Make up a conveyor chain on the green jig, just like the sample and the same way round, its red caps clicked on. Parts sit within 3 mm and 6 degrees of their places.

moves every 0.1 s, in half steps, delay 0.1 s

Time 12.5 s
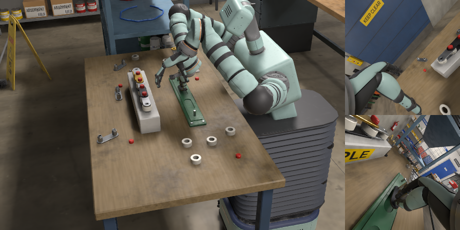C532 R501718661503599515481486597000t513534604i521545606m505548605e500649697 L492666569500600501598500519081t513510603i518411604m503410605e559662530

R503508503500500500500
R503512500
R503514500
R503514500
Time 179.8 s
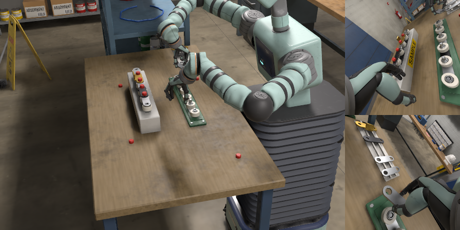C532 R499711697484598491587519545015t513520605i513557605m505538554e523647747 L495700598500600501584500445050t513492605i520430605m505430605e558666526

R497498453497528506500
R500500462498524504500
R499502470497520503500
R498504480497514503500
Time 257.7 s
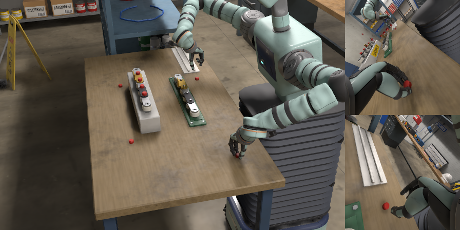C532 R518714701500600500575500567023t513515604i513564605m505537562e524650748 L546730548500600501545501411015t513474604i520445605m505448606e615644514

Lt500499499i500500501m500501499
Lt501492498i499502499m500504498
Lt501484496i499504498m500507497
Lt501486496i499505498
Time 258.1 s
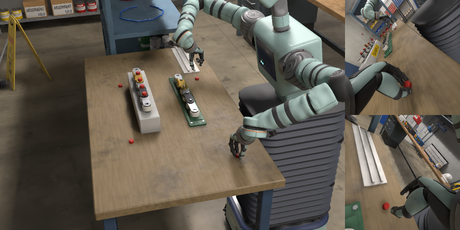C532 R518714701500600500575500567023t513515604i513564605m505537562e524650748 L546730548500600501545501411014t513474604i520446606m505450605e615644514

Li499507498
L501494504m499507497
L497478517499496499500
L488462534499490499500
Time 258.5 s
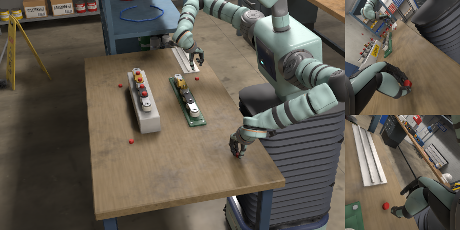C532 R518714701500600500575500567023t513515604i513564605m505537562e524650748 L546729549500600501545501411011t513472604i520446605m505450605e615644514

L476458562496480498500
L465464588494474497500
L459470599496470496500t501487496i499508498m500506498
L456474602497468497500t501485495i499509497
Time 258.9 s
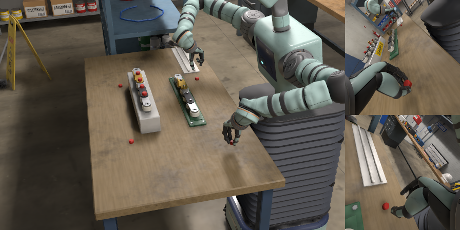C532 R518714701500600500575500567023t513515604i513564605m505537562e524650748 L541722561503600498557497418010t513472604i520446605m505451605e612646513

L456474602496468498500t501484494i499510497m500507497
L457474603496468498500t501483494
L457476603497468497500
L456478602497468497500
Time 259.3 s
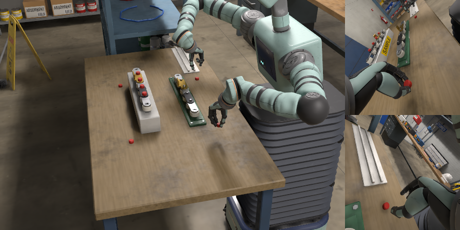C532 R518714701500600500575500567023t513515604i513564605m505537562e523650748 L531717582506600496574493433010t512471604i520447605m505452605e590662512

L456482602496468496500
L457484601497468494500
L459484599497468494500
L460484598496468496500
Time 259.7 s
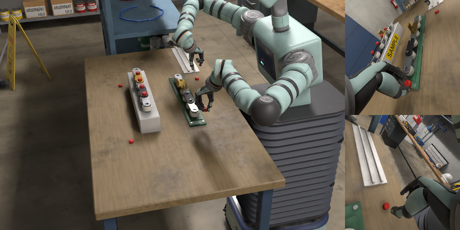C532 R518714701500600500575500567023t513515604i513564605m505537562e524650748 L521713604511599496588488453009t512471604i521446605m505452605e559668525

L462486594499470496500t504484494i498511496
L466486587499474496500
L471490577499476496500
L475494570499478496500
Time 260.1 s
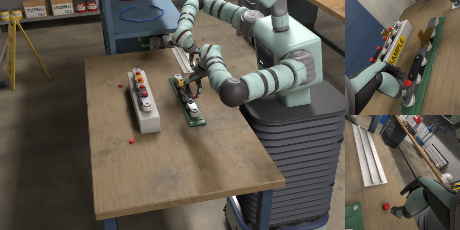C532 R518714702500600500575500567023t513515604i513564605m505537562e524650748 L512710625516599497595484474008t512470604i521446605m505454604e539662547

L478496559500480497500i497512496m500503499
L480498549500484497500
L485502539500488497500
L489504529501490499500
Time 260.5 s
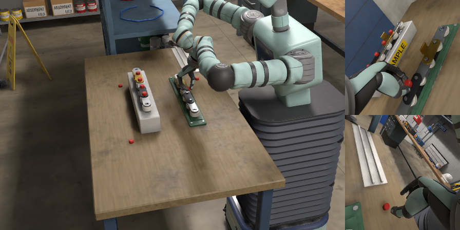C532 R518714702500600500575500567023t513515604i513564605m505537562e524650748 L506710638519598499598481489008t512470604i521446605m505454604e532658563

L494506520500492500500t503487495i498511496m500501499
L498508510500496500500t503490497i498510497m501500500
L500504503
Lm500501500
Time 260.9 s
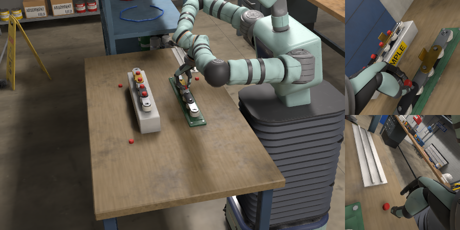C532 R518714702500600500575500567023t513515604i513564605m505537562e524650748 L504711644520598500598480494008t513470604i521446605m505454604e531658569

hold
hold
hold
hold
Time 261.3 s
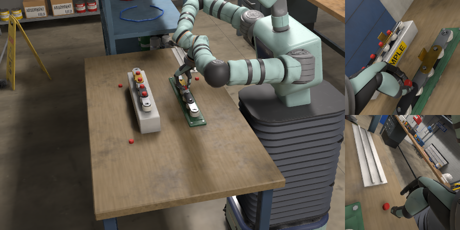C532 R518714702500600500575500567023t513515604i513564605m505537562e524650748 L504712644520598500598480494009t513471604i520446605m505454605e531658569

L503496497
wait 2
L503498497
hold
Lm500499500
L504502496503498503500
L504508493504498507500
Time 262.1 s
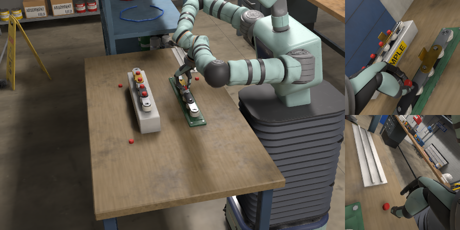C532 R518714702500600500575500567023t513515604i513564605m505537562e524650748 L504712643520598500598480495009t513471604i520446605m505453605e531658569

L506510492505500509500
L507508493504500507500
L504504496
L501502499
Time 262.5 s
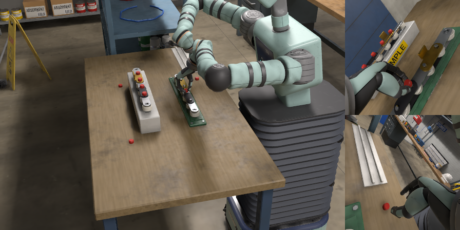C532 R518714701500600500575500567023t513515604i513564605m505537562e524650748 L504714642514599503599486495009t513470604i520445605m505453605e531661566

L501502499
hold
L504500499
L507500499500500503500
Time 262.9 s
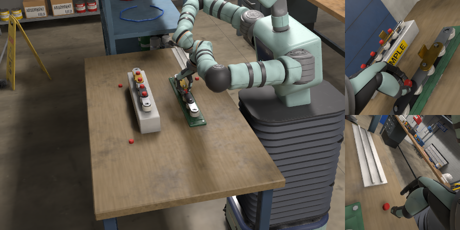C532 R518714702500600500575500567023t513515604i513564605m505537562e524650748 L504715642515599503599486495009t513470604i520445605m505453605e531661566

L507500499501500513500
L509500497502500523500t502488496i498512496m500501500
L509502497503500527500t502487495i498513495m500502500
L507502499502500526500t502485494i497514495m500503499
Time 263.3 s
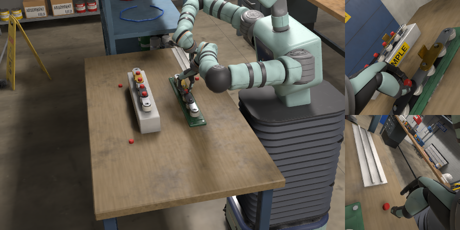C532 R518714702500600500575500567023t513515604i513564605m505537562e524650748 L505716642503600504600497495008t513470604i521446605m505453605e531662566

L504504499501500516500
L503504500
L503504500
hold
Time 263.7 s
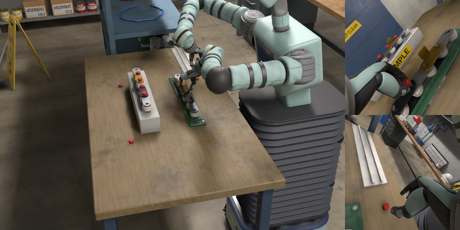C532 R518714701500600500575500567023t513515604i513564605m505537562e524650748 L505716642493600505600507495007t512469603i519446605m505453605e531663565

hold
L501490499
L500482497
L501484499497500494500t504489496i499512496m500501500
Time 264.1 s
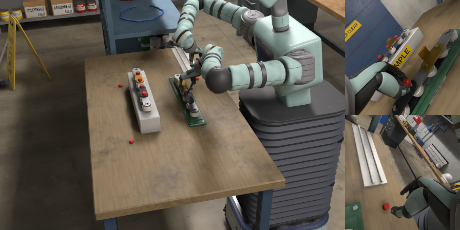C532 R518714702500600500575500567023t513515604i513564605m505537562e524650748 L504715642494600505600507495008t512470603i519446605m505453605e531662565

L500492500493500487500t503491497i499510496m500500501
R504496499 L499498501491500479500
L499500501489500474500i498510497
L499498501489502477500m500501499
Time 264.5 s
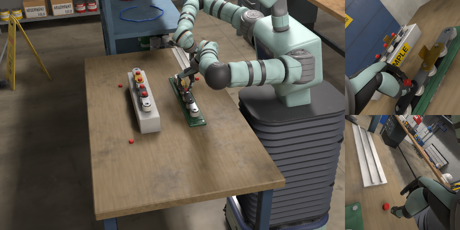C532 R518714702500600500575500567023t513515604i513564605m505537562e524650748 L504714642506600500600494495008t513470604i520446605m505453606e531660567

L499498501491502481500
L500500500495500489500
L501502499
L503502497
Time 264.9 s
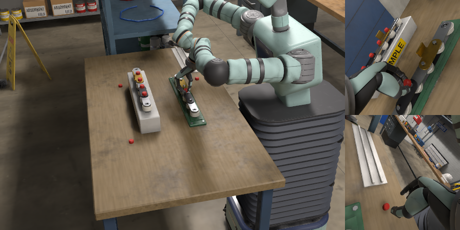C532 R518714702500600500575500567023t513515604i513564605m505537562e524650748 L504715642518598494598482495008t513470604i520446605m505453605e530658571

L504502499
L506500500
L507500499500500503500
L509498497501500513500
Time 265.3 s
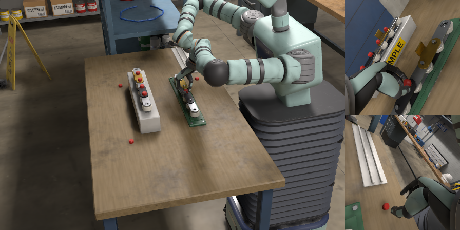C532 R518714702500600500575500567023t513515604i513564605m505537562e524650748 L505716642518598494598482495008t513470604i520446605m505453605e530659571

L509498497502500523500
L506498497502500526500e500510494
L504500499502500526500
L504502499501500516500
